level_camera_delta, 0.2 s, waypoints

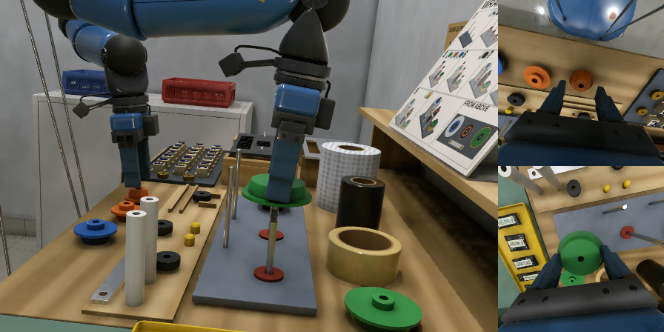R 51 159 577, -10 99 0, 7 1 100, 74. L -191 249 862, 13 99 -1, 6 0 100, 56. Base. Camera 303, 2 24 97, 100 -8 0

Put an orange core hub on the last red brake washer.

R500502500500500500490 L501504500500500500500 B500500500
